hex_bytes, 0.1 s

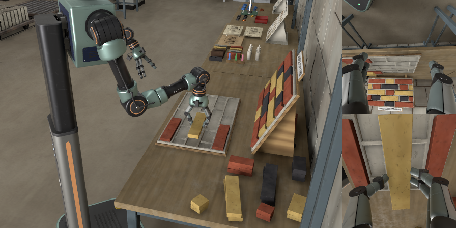R 130 840 1458, 0 100 -1, 97 0 -26, 44, tips 0 -30 145, 12 30 146, -12 31 146. L -123 758 1898, 49 85 -21, 40 0 92, 126, tips 0 75 145, 12 -74 147, -12 -74 147. Base. Camera 1791, 0 48 88, 100 0 0

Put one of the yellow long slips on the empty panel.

8337E38A78047F882DC5A8008008008008008008008008008048047FF800800800000800800800800800800800800800800800800
